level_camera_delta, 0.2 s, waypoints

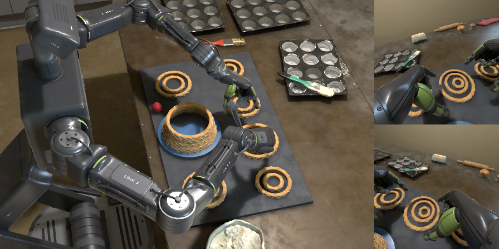R 213 1386 1075, -10 89 45, 97 -1 24, 62, tips 15 -6 124, 15 99 126, 6 43 74, -10 40 66, -21 39 59. L 177 1388 1208, 11 89 -44, -97 1 -23, 63, tips 15 6 124, 15 -100 125, 6 -43 74, -10 -41 66, -21 -39 59. Base. Camera 2288, 0 77 63, 100 0 0

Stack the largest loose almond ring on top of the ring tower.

R528532496494501498501t500500500i500500500m500500500r500500500l500500500 L529531497505499500501t500500500i500500500m500500500r500500500l500500500
